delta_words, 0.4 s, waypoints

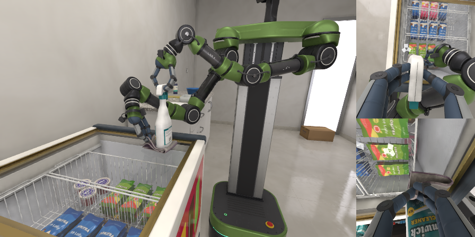R -137 273 691, 37 93 6, 14 -12 98, 0, tips 0 -6 145, 12 4 147, -12 5 147. L -65 52 705, -11 94 -32, -95 0 31, 18, tips 0 19 145, 12 -17 146, -12 -17 146. Camera 1163, 0 25 97, 100 -1 0

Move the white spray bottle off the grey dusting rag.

R right 0t500532477i500473484m500472484 L up 9 close 16t500469483i500524489m500527488
